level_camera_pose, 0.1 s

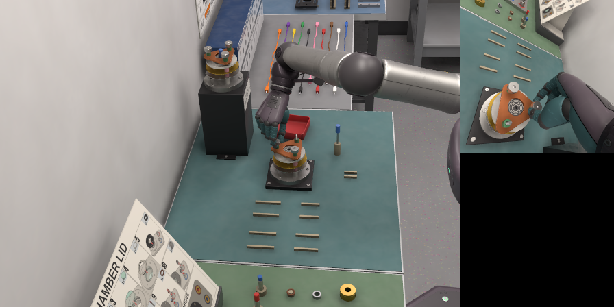R 43 1058 1459, 0 100 0, -52 0 -85, 3, tips 18 36 124, 15 62 125, 7 44 66, -10 41 58, -21 40 53. Base. Camera 1180, -5 60 80, 100 8 0
R511764615500600500448500415003t500500500i500500500m500500500r500500500l500500500 B500500500

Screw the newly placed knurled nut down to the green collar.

R511764615500600500448500415000t501528487i506471487m500500497r500500498l500501498
